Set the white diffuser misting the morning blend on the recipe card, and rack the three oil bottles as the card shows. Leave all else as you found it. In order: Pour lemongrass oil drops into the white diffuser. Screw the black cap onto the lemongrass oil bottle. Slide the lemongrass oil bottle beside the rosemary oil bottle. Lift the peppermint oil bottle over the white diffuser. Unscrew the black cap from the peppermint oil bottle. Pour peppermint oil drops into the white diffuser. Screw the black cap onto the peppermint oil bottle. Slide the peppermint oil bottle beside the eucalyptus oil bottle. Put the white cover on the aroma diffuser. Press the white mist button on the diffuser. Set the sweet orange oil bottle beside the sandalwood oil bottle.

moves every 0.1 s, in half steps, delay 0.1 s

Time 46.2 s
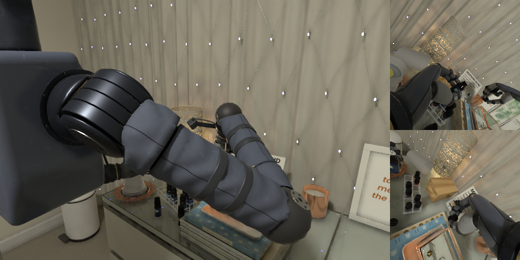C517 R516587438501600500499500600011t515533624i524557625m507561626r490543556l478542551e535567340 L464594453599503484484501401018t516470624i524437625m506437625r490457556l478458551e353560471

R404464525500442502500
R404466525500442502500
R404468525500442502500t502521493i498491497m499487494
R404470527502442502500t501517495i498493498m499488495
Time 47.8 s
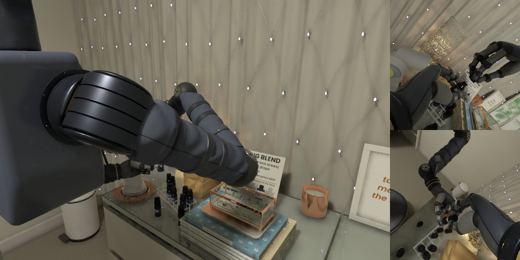C517 R466576452500600500413500549012t515532624i524558625m506561625r490543556l478542551e523563381 L464594453599503484484501401018t516470624i524437625m506437625r490457556l478458551e353560471

R500506500
R500510498
R500510498
R500510498502500500500
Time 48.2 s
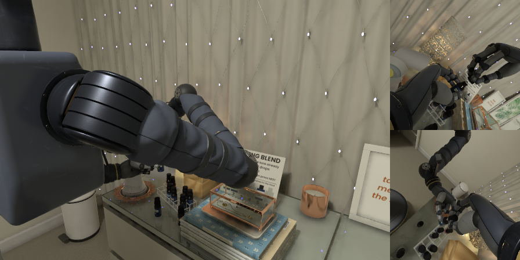C517 R466578451500600500413500549012t515532624i524558625m506561625r490543556l478542551e523563380 L464594453599503484484501401018t516470624i524437625m506437625r490457556l478458551e353560471

R500510500
R500512500
R500512500
R500512498
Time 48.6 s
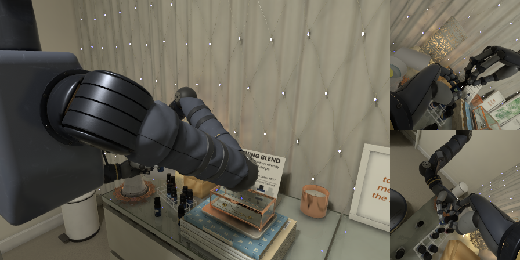C517 R466580451500600501413500549012t515532624i524557625m506561625r490543556l478542551e523565379 L464594453599503484484501401018t515470624i524437625m506437625r490457556l478458551e353560471

R500512498t501520493i499492497m499488494
R500498500t501524491i498491496m499486494 L500498500
Rt501525490i498490496 L500498500
hold
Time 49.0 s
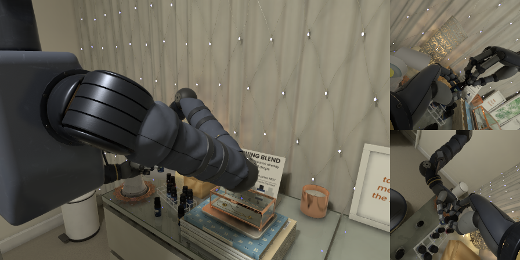C517 R466581451500600501413500549011t515532624i524557625m505561625r490543556l478542551e523565379 L464594453599503484484501401018t515470624i524437625m506437625r490457556l478458551e353561471

Ri498491497m500486493
hold
hold
Rt501520493i498493497m500487494
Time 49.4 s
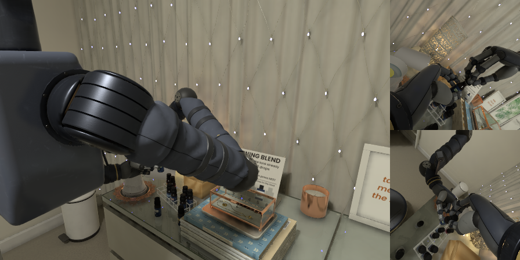C517 R466581451500600501413500549011t515533624i524557625m506561625r490543556l478542551e522565379 L464594453599503484484501401018t515470624i524437625m506437625r490457556l478458551e353561471

R500502498t501517495i499494498m500488495
R500504498
Rm499489495
Rt501521492m499488494 Lt504475491m500511496
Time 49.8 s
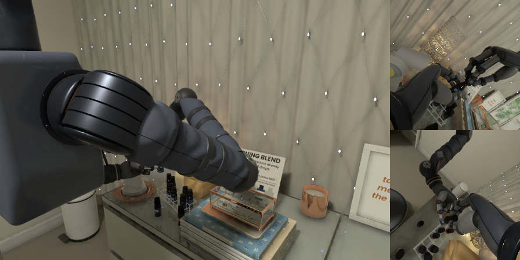C517 R466581451500600501413500549012t514532625i524557625m507561625r490543556l478542551e522565378 L464594453599503484484501401018t515470624i524437625m506437625r490457556l478458551e353561471

Rt502523491i498492497m499487494
Rt502525490i498491496m499485493
R500500500
hold
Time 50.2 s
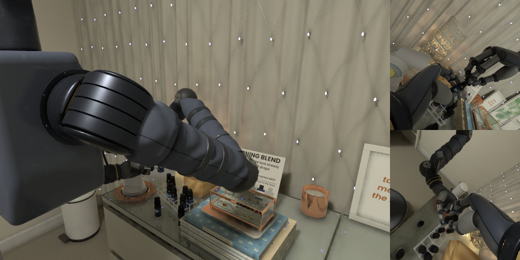C517 R466581451500600501413500549011t515533624i524556625m506561625r490543556l478542551e522565378 L464594453599503484484501401018t515470624i524437625m507436625r490457556l478458551e353561471

hold
R502498500
R502498498
R502502498t501521493i498493498m500486494
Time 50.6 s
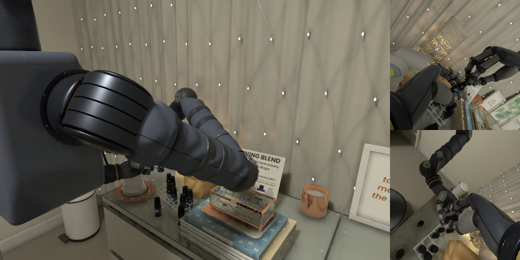C517 R466580451500600501413500549011t515533624i524556625m505561625r490543556l478542551e523565379 L464594453599503484484501401018t515470624i524437625m507436625r490457556l478458551e353561471

R500504498t501517495i499495499m500488495
Rt501517494i499495498
R498504500t501520493i498493497m500487494
Rt502523492i498492497m500486494
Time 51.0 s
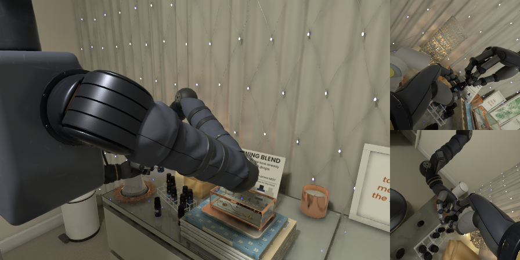C517 R466581451500600501413500549011t514532624i524557625m506561625r490543556l478542551e523565378 L464594453599503484484501401018t515470624i524437625m507436625r490457556l478458551e353561471

R500500498t502525490i498491497m499485493
R498498498m499485493
hold
R496498499t501517494i499495498m500488495 Lt505475491i498513496m499512495
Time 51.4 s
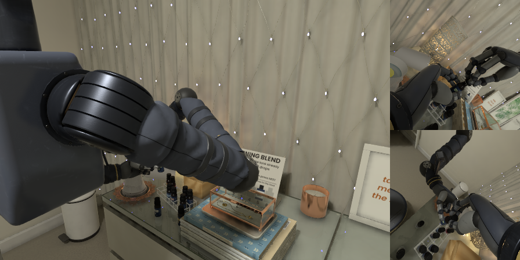C517 R466581451500600501413500549011t515533624i524556625m506561625r490543556l478542551e523565378 L464594453599503484484501401018t515470624i524437625m507436625r490457556l478458551e353561471

R496500501
R498502502
R500502502
R502502500t501519494
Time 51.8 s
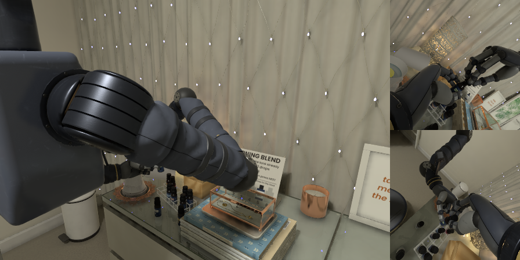C517 R466581451500600501413500549011t515532624i524557625m506561625r490543556l478542551e522565379 L464594453599503484484501401018t516470624i524437625m506437625r490457556l478458551e353561471

R502504498t501521493i498493498m499486494
R500504498t502524491i498492497m499485493
Ri498491497
R500502502t502525490
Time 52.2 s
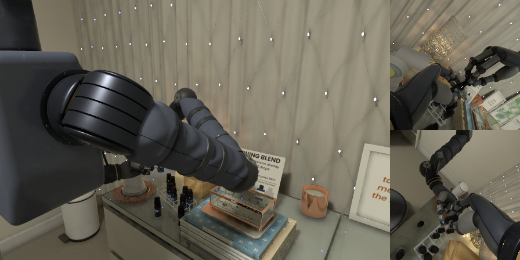C517 R466581451500600501413500549011t514532624i524556625m505561625r490543556l478542551e522565379 L464594453599503484484501401018t516470624i524436626m506437625r490457556l478458551e353561471

R499498504
R500500502
R502500500
R504498501t501522492i498493497m500486493
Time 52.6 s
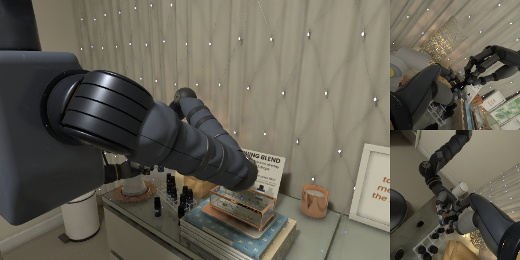C517 R466581452500600501413500549011t515533624i524556625m505561625r490543556l478542551e522565379 L464594453599503484484501401018t516470624i524436626m506437625r490457556l478458551e353561471

R504500501t502524491i498492497m500485493
R502502498t501517494i499495497m500488494
R500504498i499495498m500488495 Lt502475491
Rt501519493i498494498m500487494
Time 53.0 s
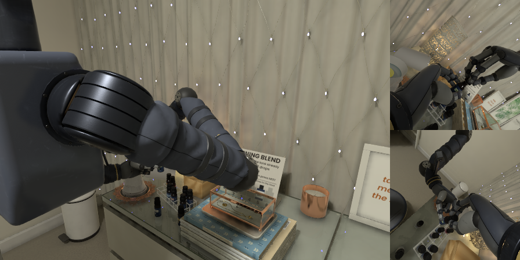C517 R466581452500600501413500549011t515533624i524557625m506561625r490543556l478542551e522565379 L464594453599503484484501401018t517470624i524436626m506437625r490457556l478458551e353561471

R498502500t500518493
R498504502t501521493i498493498m499486494
R500504500t501523491i498491496m499485493
R502500498t502525491
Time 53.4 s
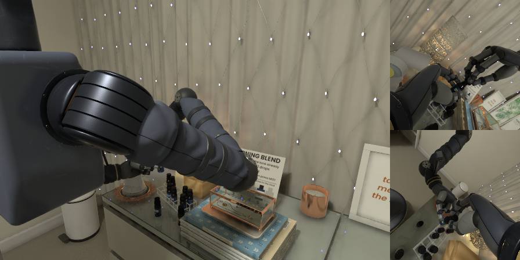C517 R466581452500600501413500549011t515532624i523557625m506561625r490543556l478542551e522565379 L464594453599503484484501401018t516470624i524436626m506437625r490457556l478458551e353561471

R504498499
Ri499492497
R502500498t501518494i499496499m499488495
R501498496
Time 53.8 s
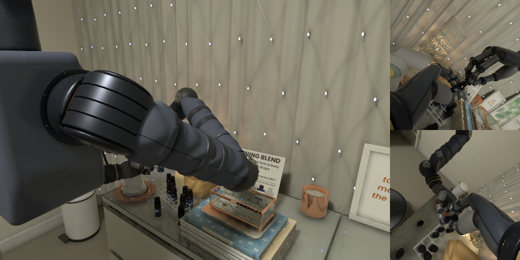C517 R467581452500600501413500549011t515533624i524556625m506561625r490543556l478542551e523565379 L464594453599503484484501401018t516470624i524436626m506437625r490457556l478458551e353561471

R499500496t500517494
R498504500m500488494
hold
R500504500t501518494i499494498m500487494
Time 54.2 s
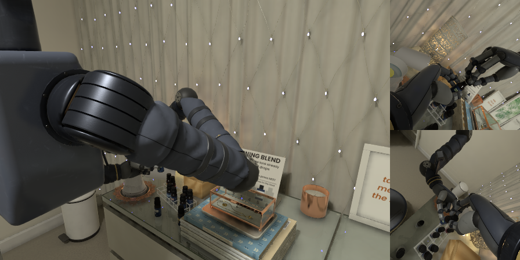C517 R466581451500600501413500549012t514532624i523557625m506561625r490543556l478542551e523565378 L464594453599503484484501401018t516470624i524436626m506437625r490457556l478458551e353561471

R500504500t501521493i499493498m499486494
R500502500t501523491i499492497m499485493
R500500498t502525491i498492497
R499498496
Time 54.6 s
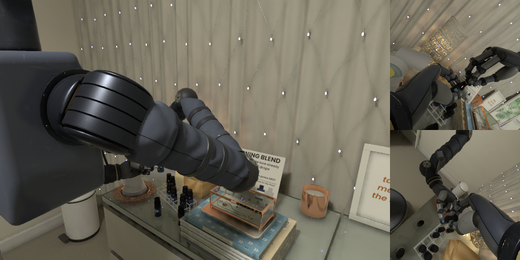C517 R466581451500600501413500549011t514532624i524556625m506561625r490543556l478542551e523565378 L464594453599503484484501401018t516470624i524437626m506437625r490457556l478458551e353561471

hold
R498498498t501521492i499494497m499486493
R498500498t500517494i500496498m499488494
R498502500
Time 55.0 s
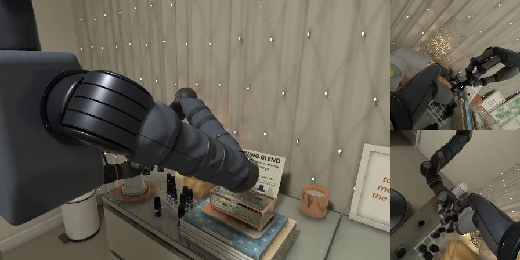C517 R466580451500600501413500549011t514533624i523556625m506561625r490543556l478542551e523565378 L464594453599503484484501401018t516470624i524437626m506437625r490457556l478458551e353561471

R500504502i499496499m500488495
hold
R500504500t500519494i499495499
Rt501521493i499493498m500486494
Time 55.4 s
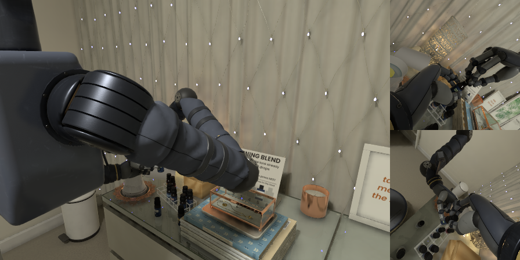C517 R466581451500600501413500549011t514532624i524557625m506561625r490543556l478542551e523565378 L464594453599503484484501401018t516470624i524437626m506437625r490457556l478458551e353561471

R500502498t501523491i498492497m499485493
R498498498t501525491
R496500499
R498500502m500484492
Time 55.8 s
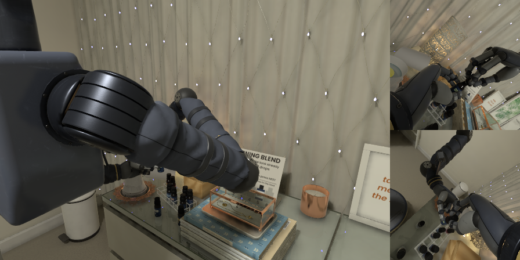C517 R466581451500600501413500549011t514533624i523556625m505561625r490543556l478542551e523565378 L464594453599503484484501401018t515470624i524437626m506437625r490457556l478458551e353561471

R498498502t502522492i499494498m500485493
R498500502t502524490i499493497m500484492
R498500502t501517494i499496498m499487494
R500498502
